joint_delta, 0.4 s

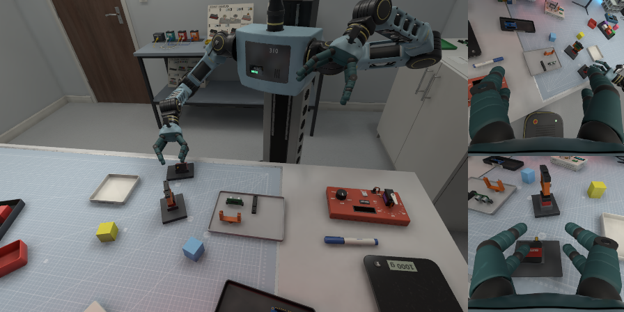R joints 22 42 -31 107 -124 41 -100, 576 -123 78, 66 58 -48, 67 -74 3, 52, tips 19 -34 131, 19 35 131, -19 35 131, -19 -34 130. L joints 87 117 -42 144 -67 68 -45, 355 302 347, 72 -21 -66, 2 -95 32, 112, tips 19 66 131, 19 -66 131, -19 -66 131, -19 66 131. Torso joints 589. Base. Camera 978 471 616, -62 -48 -63, -57 82 -6

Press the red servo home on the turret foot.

R503497495496491505503499t500500500i500500500m500500500r500501502 L496495502497497502502500 T499 B500500500
